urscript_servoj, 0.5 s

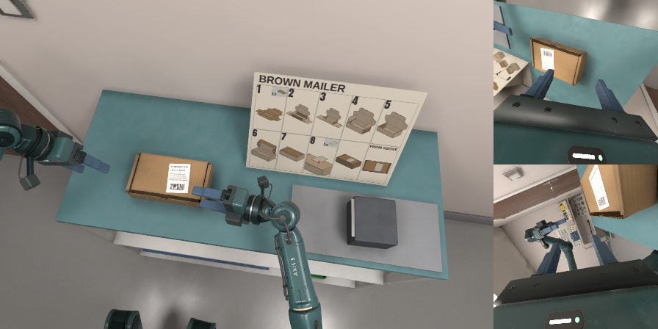R joints 39 44 -27 90 -56 68 -149, 508 -154 159, 12 98 -18, -14 -16 -98, 60. L joints 79 31 -53 81 91 -99 46, 536 118 191, 3 -43 -90, 5 90 -43, 80. Torso joints 355. Base. Camera 292 -292 938, 38 5 -93, 14 -99 0
servoj([0.6741, 0.7763, -0.4669, 1.5753, -0.9691, 1.1923, -2.5983]) # right
rq_move(116) # right
servoj([1.3755, 0.5386, -0.9205, 1.4151, 1.5886, -1.7286, 0.8057]) # left
rq_move(70) # left
set_torso([0.355])
set_base([0.000, 0.000, 0.0000])

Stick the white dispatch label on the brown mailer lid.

halt
